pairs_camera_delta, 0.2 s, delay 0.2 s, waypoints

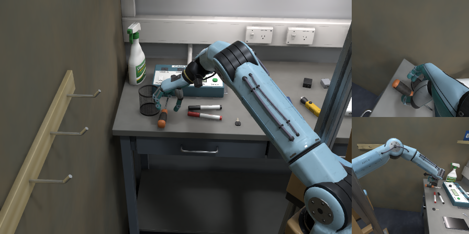R -31 -38 1657, -15 82 56, -99 -15 -5, 47, tips 15 16 124, 24 78 125, 6 78 125, -10 40 66, -21 39 60. Camera 1064, 0 -79 -61

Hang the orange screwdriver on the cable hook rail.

position x=-7 y=+4 z=+11 rotation rx=+0.0 ry=+2.2 rz=+2.2 grip=+1 thumb thumb_x=+0 thumb_y=-1 thumb_z=+0 index index_x=+0 index_y=+0 index_z=+0 middle middle_x=+0 middle_y=+1 middle_z=+0 ring ring_x=+0 ring_y=+0 ring_z=+0 little little_x=+0 little_y=+0 little_z=-1
